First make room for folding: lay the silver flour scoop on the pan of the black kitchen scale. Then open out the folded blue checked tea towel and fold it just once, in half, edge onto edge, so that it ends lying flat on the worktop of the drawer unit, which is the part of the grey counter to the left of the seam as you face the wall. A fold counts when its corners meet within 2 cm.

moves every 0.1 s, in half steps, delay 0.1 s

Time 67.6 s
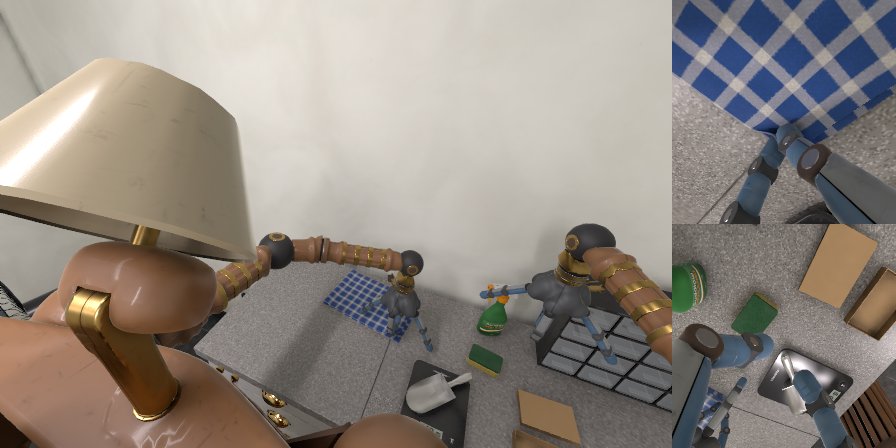C535 R634669376500600500433500426033t500473679i646500657m500526679r353500657e625612273 L551728419491599487557516581000t500504681i631500669m498490680r368500669e454643422

Lt500508503i505500495m501493501r495500495
Lt500509502m500493501r495500495
Lt500509502i505500495m500493500r495500495
Lt500509502i502500497m500493500r498500497
Lt500508501i500500499m500494500
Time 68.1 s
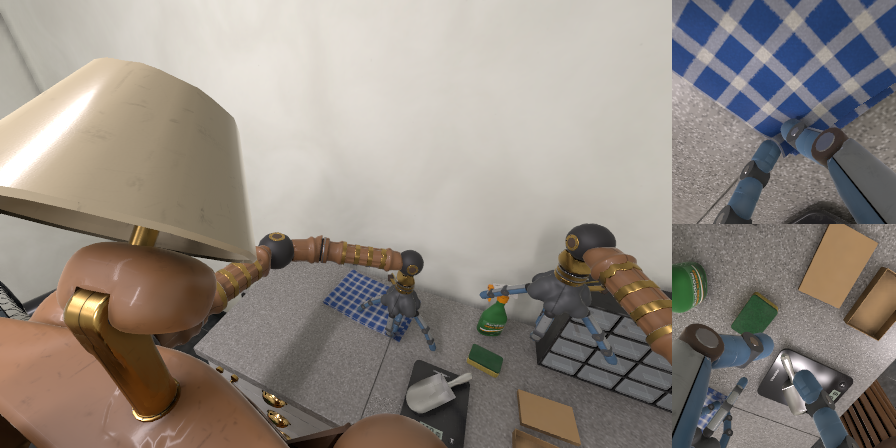C535 R634669376500600500433500426033t500473679i646500657m500526679r353500657e625613273 L551728419491599487557516581011t500511682i640500661m500480681r360500661e454643422

Lt500504500m500498499
Lt500501498m500501498
Lt500499497
Lt500499498
hold
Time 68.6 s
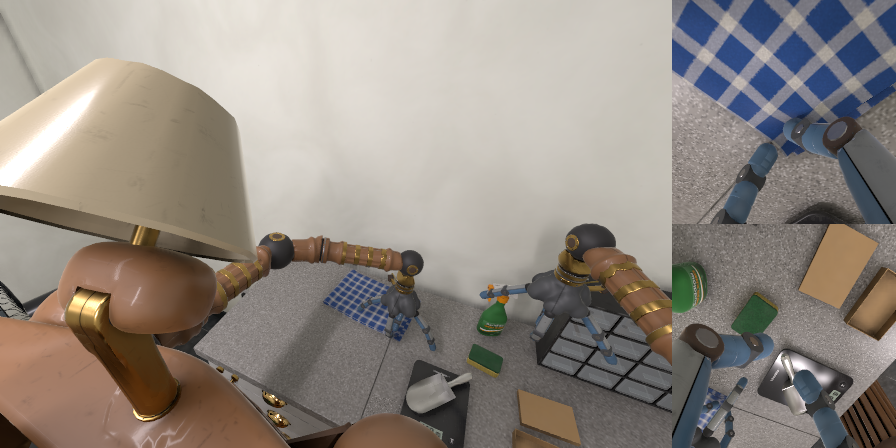C535 R634669376500600500433500426033t500473679i646500657m500526679r353500657e625613273 L551728419491599487557516581016t500513680i640500661m500477679r361500661e454643422

Lm500493500r499500500
Lr499500499
hold
Lm500493499
Lm500493499
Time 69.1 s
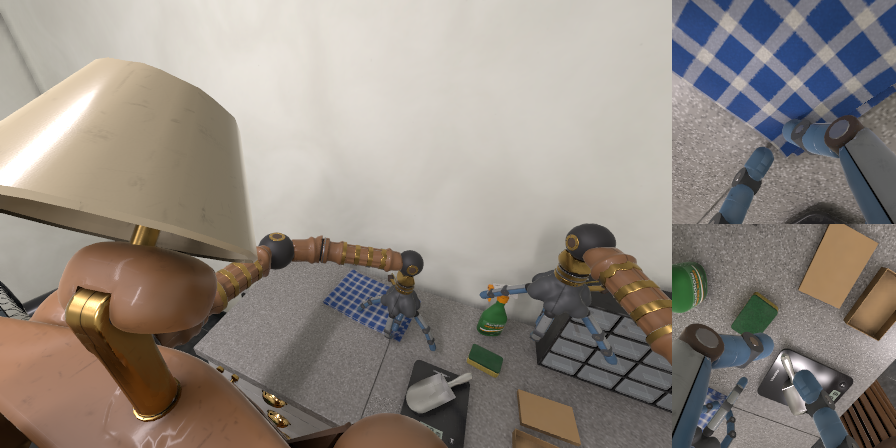C535 R634669376500600500433500426033t500473679i646500657m500526679r353500657e625612273 L551729419491599487557516581022t500512679i640500661m500471679r361500661e454643422

Lm500492500
Lm500495501
hold
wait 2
L498490499
L498484499501500498500
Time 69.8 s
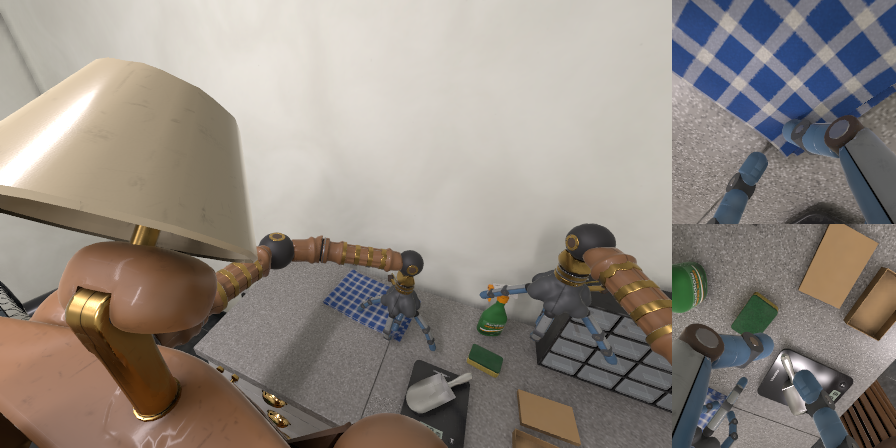C535 R634669376500600500433500426033t500473679i646500657m500526679r353500657e625612273 L551728419491599487557516581030t500512679i640500661m500463679r361500661e454643422

L500488504508500495500e499488502
L504496509513500490500e494486506
L501500506517500487500
L497502501516500489500
L497508498509500494500
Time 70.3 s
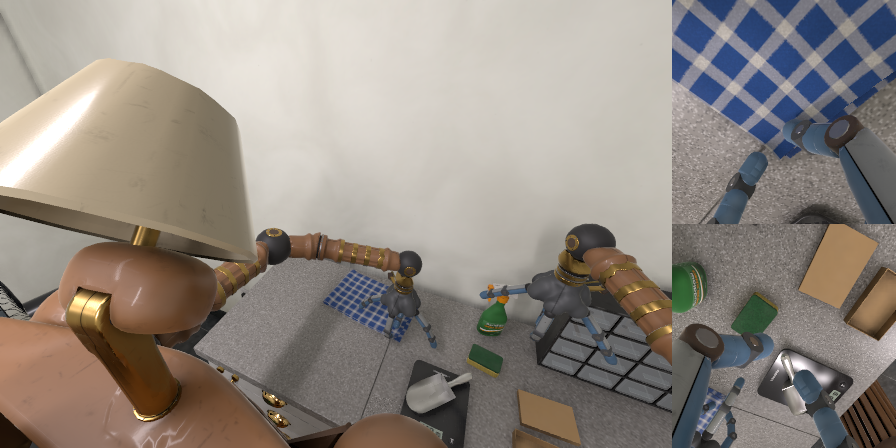C535 R634669376500600500433500426033t500473679i646500657m500526679r353500657e625613273 L553727421497600496557505582030t500512679i640500661m500463679r361500661e451640423

L497512498
L496510500
L498506499
hold
L497500498
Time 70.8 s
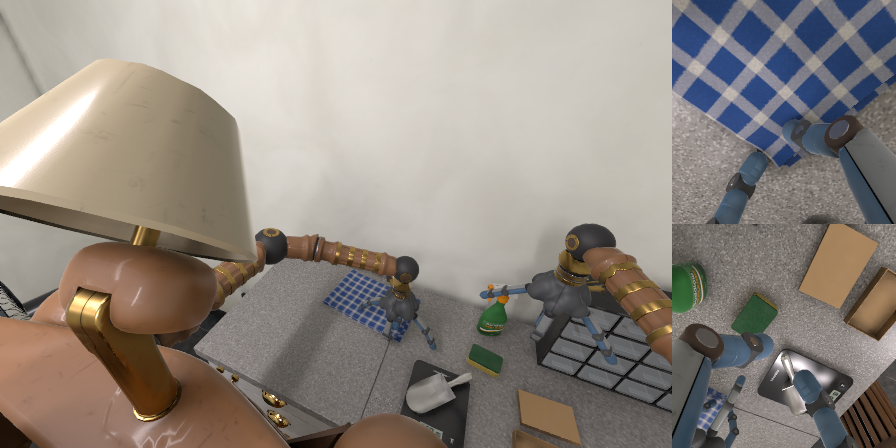C535 R634669376500600500433500426033t500473679i646500657m500526679r353500657e625613273 L553729421500600500557500582029t500511678i640500661m500463679r361500661e449641424

hold
hold
Lm500507501
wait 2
Lm500508499
hold
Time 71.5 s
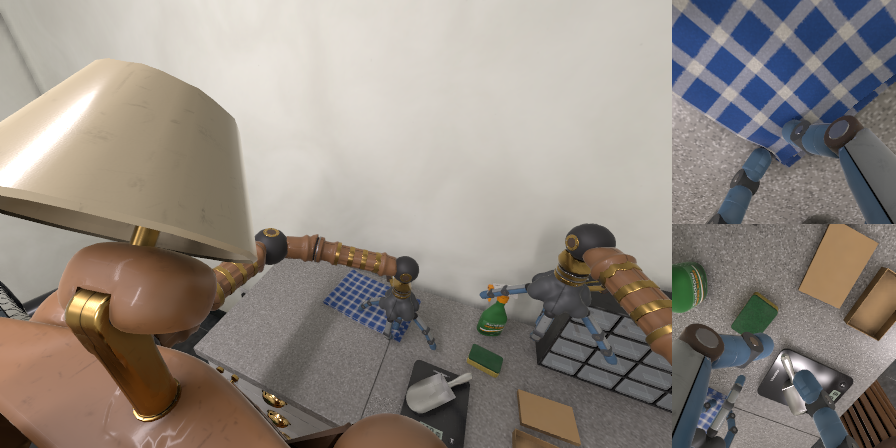C535 R634669376500600500433500426033t500473679i646500657m500526679r353500657e625613273 L553729421500600500557500582023t500511678i640500661m500469680r361500661e449641424

hold
hold
hold
hold
L497500501493500503500
L499498502489500507500
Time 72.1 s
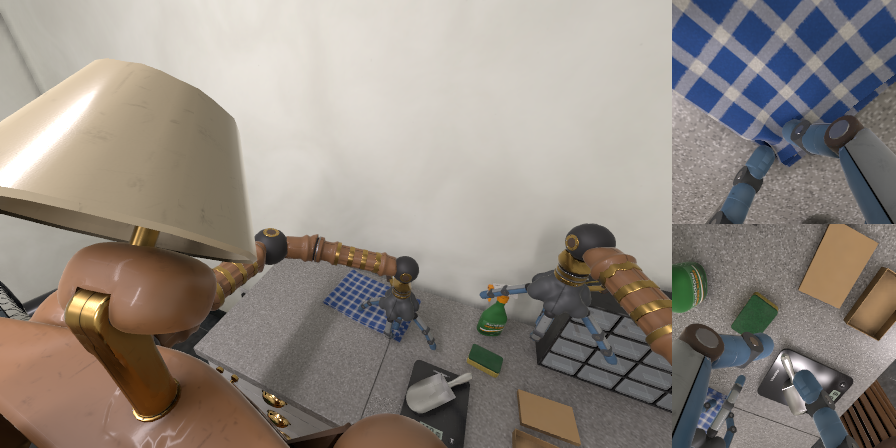C535 R634669376500600500433500426033t500473679i646500657m500526679r353500657e625613273 L553729421499600499557501582019t500512679i640500661m500473680r361500661e449641424

L497498501491500506500
hold
L497500498
hold
Lt500498500i506500497m500504499r493500496
L498498499t500496500m500506499
L500498500t500495500m500506500
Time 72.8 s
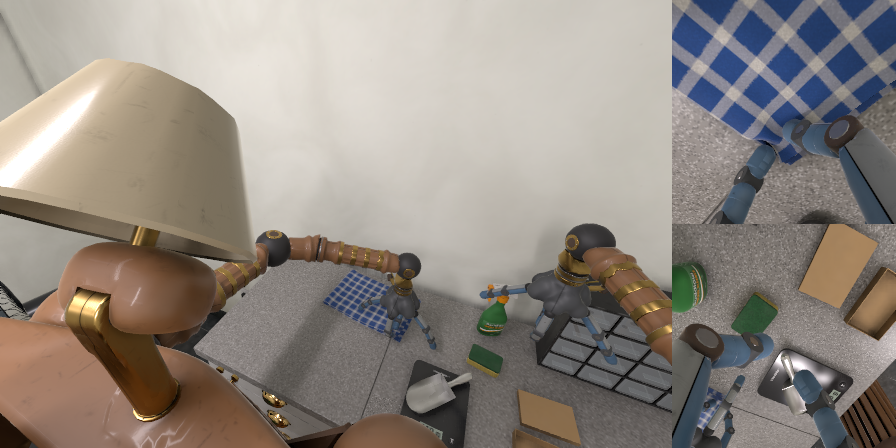C535 R634669376500600500433500426033t500473679i646500657m500526679r353500657e625613273 L553729421496600495557507582018t500512679i642500659m500475679r359500660e452642423

Lt500495500m500506500
L497498501t500495500m500505500
L497496501t500494501m500506500
Lm500506499
L498498499m500508499
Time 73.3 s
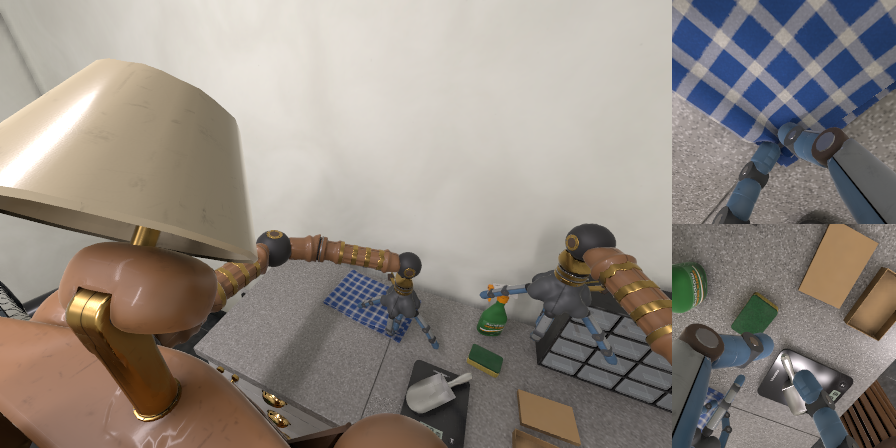C535 R634669376500600500433500426033t500473679i646500657m500526679r353500657e625613273 L553729421496600494557507582005t500506681i646500657m500481680r354500657e452642423

Lm500507498
Lt500486493i497500503m500518490r502500502
Lt500476486i493500506m500532479r504500504
Lt500468479i493500506m500541469r507500506
Li492500506r508500506
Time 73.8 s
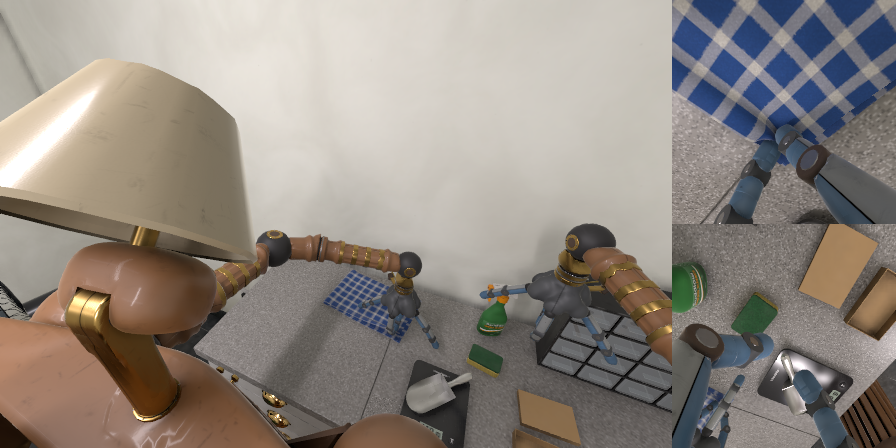C535 R634669376500600500433500426033t500473679i646500657m500526679r353500657e625613273 L553728421496600494557507582000t500502680i643500660m500483681r356500659e452642423

Li492500506r508500506
Li492500506r508500506
Li492500505r508500505
Li492500505r508500505
L497498501i493500504r508500505
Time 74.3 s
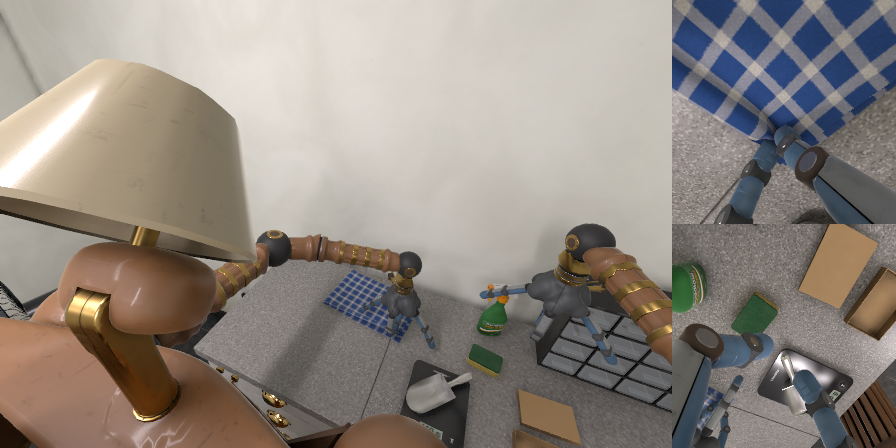C535 R634669376500600500433500426033t500473679i646500657m500526679r353500657e625613273 L553728421496600494557507582000t500502680i631500669m500484681r368500668e452642423

L497488501504500498500i492500504r508500505
L497480501508500495500r509500505
L499476502509500494500t500471481i494500503r508500504
L499478502506500494500i494500503r506500503e501482503
L498488499e503490499
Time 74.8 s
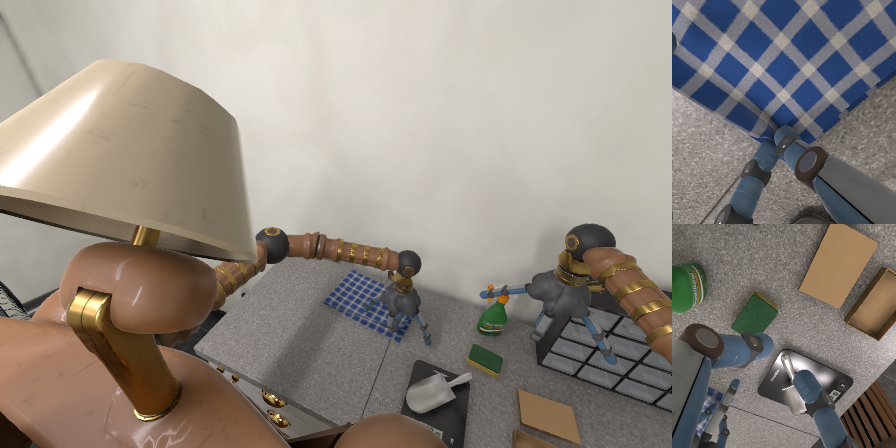C535 R634669376500600500433500426033t500473679i646500657m500526679r353500657e625613273 L553725422499600499557502582000t500501680i620500675m500484681r381500675e450640424

Lr502500501
hold
hold
hold
hold
R492498502 L501486510500498500500
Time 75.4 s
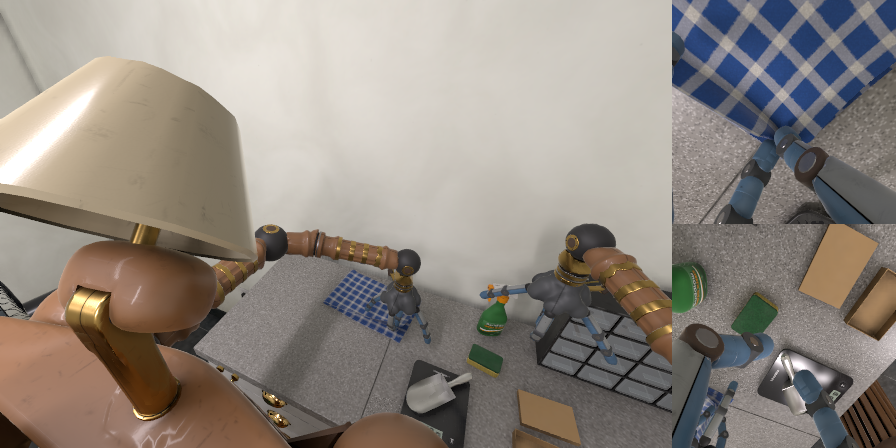C535 R634669376500600500433500426033t500473679i646500657m500526679r353500657e625612273 L554724422500600499557500582000t500501680i616500677m500484681r384500677e450638424

R486500503 L504474524500496500500
R478504510500498500500 L506464536500492500500
R469506516 L502460546501488498500
R457510520501498498500 L494460555501484498500
R448512524501496498500 L485460563498480496500e495484504
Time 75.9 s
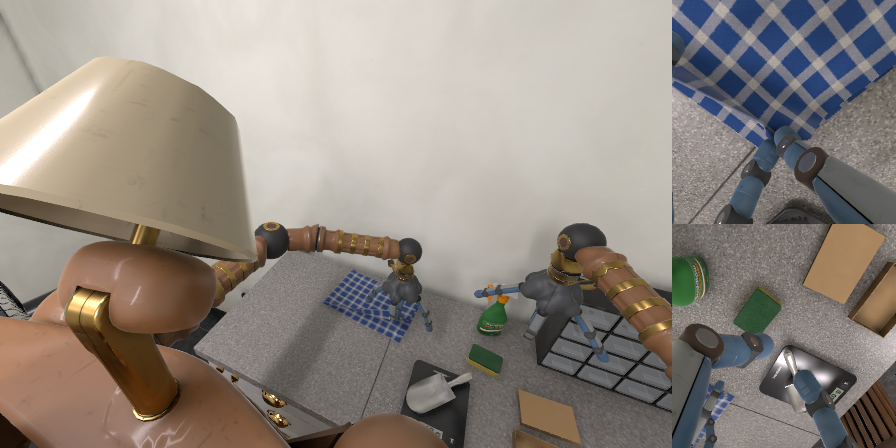C535 R630670379500600500434500425033t500473679i646500657m500526679r353500657e625613275 L555717430500600500552500585000t500501680i616500677m500484681r384500677e451635424

R442514530500496500500 L473462570495476490500e466488514
R436514536 L461466575493474484500e447500521
R429518539500496500500 L451472573491472485500e438510521
R427520539500494500500 L448472566491472485500e435510519
R424528536 L448478550491474488500e443506517
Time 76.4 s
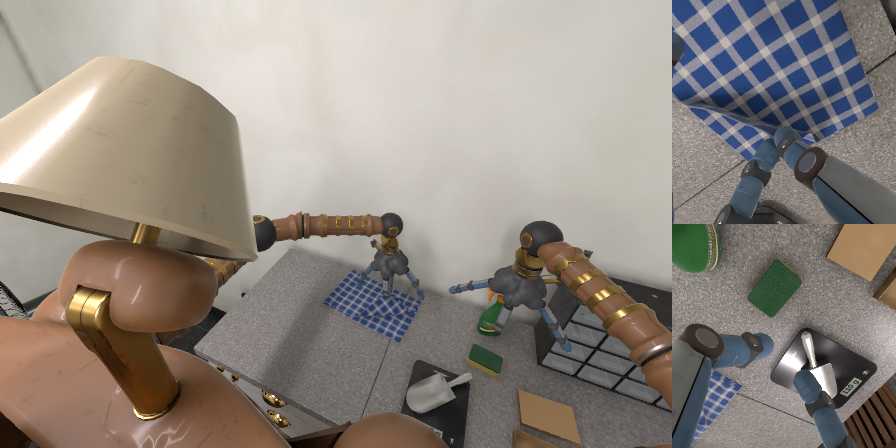C535 R614675388500600500436500423033t500473679i646500657m500526679r353500657e625614284 L548708449510599495531502595000t500501680i616500677m500484681r384500677e438633429

R421532536502496501500 L454480533492478490500
R421540536502494501500 L458484519493482493500
R423546537 L460486508493484496500
R421554536500496500500 L461490502493486496500
R424556536500494500500e485542563 L463490499495486497500
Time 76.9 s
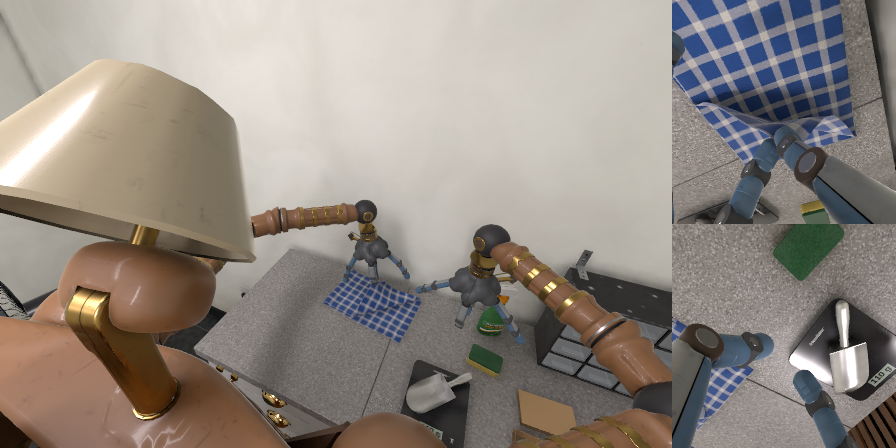C535 R594686398500600500439500421033t500473679i646500657m500526679r353500657e622619298 L536703458520598491512507599000t500501680i616500677m500484680r384500677e422634433

R425558534 L467490496495488497500
R426560532502496501500 L473492495497492498500
R429560532 L479496496498494499500
R431554533 L488494497498496499500
R438548532
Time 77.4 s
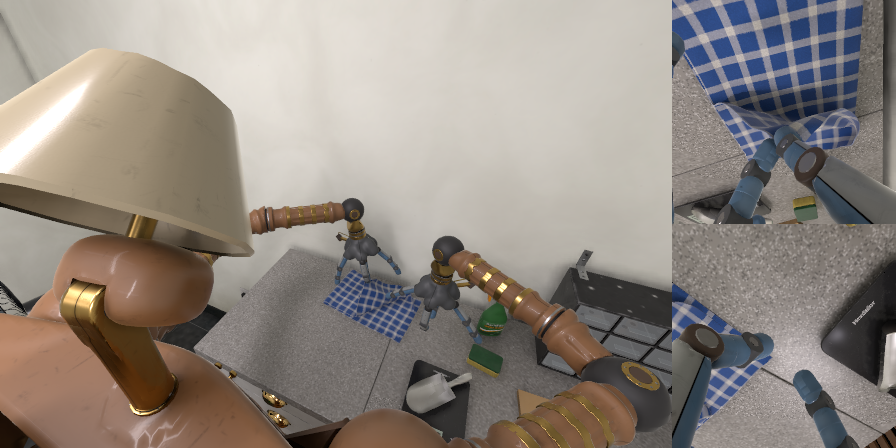C535 R574702408500600499442499418033t500473679i646500657m500526679r353500657e618629314 L529701457523597490502510599000t500501680i616500677m500484680r384500677e412634434

R443544531 L497498498
R448540531 L497498498
R452538532
R463532526
R472520518
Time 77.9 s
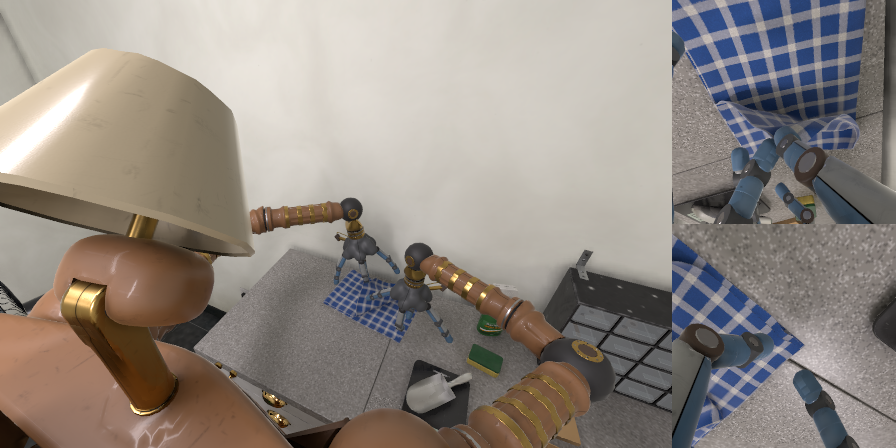C535 R559715418500600499442499418033t500473679i646500657m500526679r353500657e610636328 L528701457524597489501511599000t500501680i616500677m500484680r384500677e411635434

R486508508
hold
hold
hold
hold
